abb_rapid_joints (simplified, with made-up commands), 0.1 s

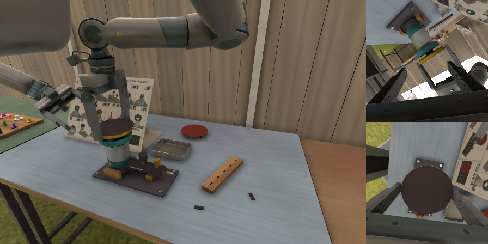R joints 68 8 -105 129 -119 90 30, 306 33 175, 0 2 -100, 100 6 0, 128. L joints 32 67 -83 109 156 -49 -152, 315 179 189, -17 -97 -19, 88 -24 42, 103. Torso joints 939. Base. Camera -105 -379 431, 83 36 -42, 39 -92 -2
T_ROB_R: MoveAbsJ [68.1,8.3,-104.8,129.3,-118.8,89.9,30.0], v10, fine, tool0;
T_ROB_R: g_MoveTo 128.0;
T_ROB_L: MoveAbsJ [32.2,67.3,-83.1,108.6,156.4,-48.7,-152.2], v10, fine, tool0;
T_ROB_L: g_MoveTo 102.8;
Set_torso [938.5];
Set_base [0.0,0.0,0.0];

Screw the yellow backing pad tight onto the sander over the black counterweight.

T_ROB_R: MoveAbsJ [71.8,7.0,-108.1,129.0,-117.5,86.2,10.1], v150, fine, tool0;
